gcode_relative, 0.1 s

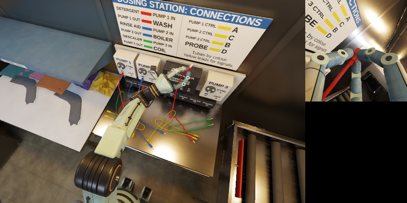R 652 -103 1408, 70 -62 35, -71 -60 36, 11, tips 0 -14 146, 9 5 144, -14 8 146. Base. Camera 199 -141 1909, 44 20 -88, 38 -93 -2

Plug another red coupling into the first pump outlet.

G91 G1 X0.1 Y0.7 Z2.3 A0.0 B-0.1 C0.3 S0.0
M100 (middle) -1.2 0.1 0.6
